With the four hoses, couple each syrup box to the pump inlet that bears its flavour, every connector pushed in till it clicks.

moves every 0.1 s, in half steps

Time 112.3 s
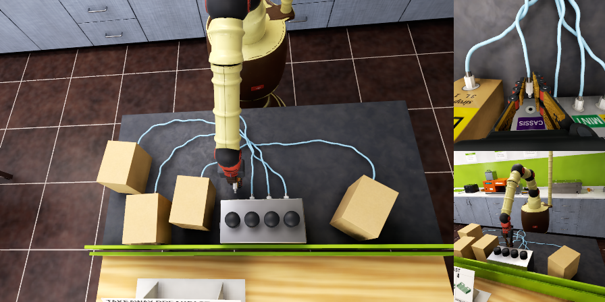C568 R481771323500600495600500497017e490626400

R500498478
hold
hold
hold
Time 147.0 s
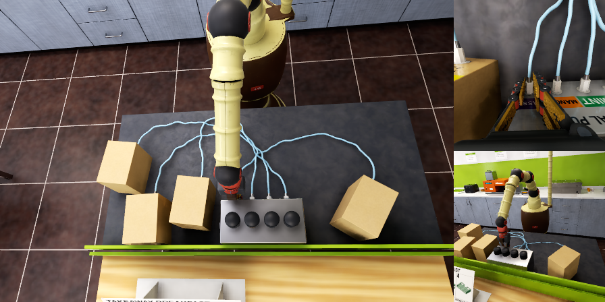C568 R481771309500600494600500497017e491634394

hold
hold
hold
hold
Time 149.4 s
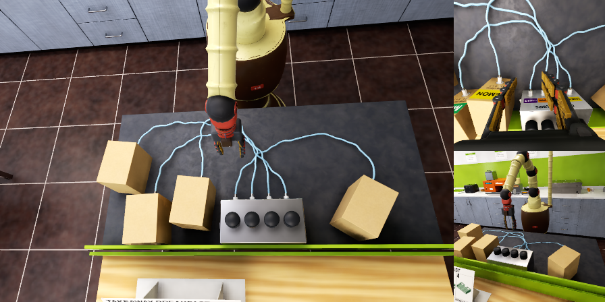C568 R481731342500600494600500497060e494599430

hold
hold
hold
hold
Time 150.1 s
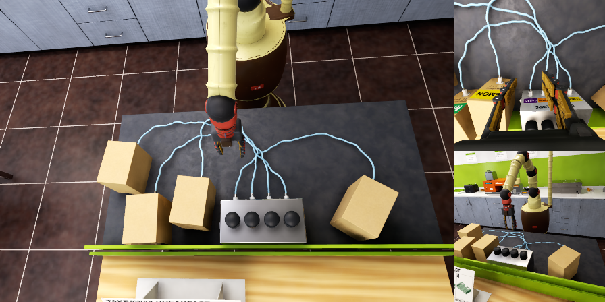C568 R481730342500600494600500497060e494599430

done
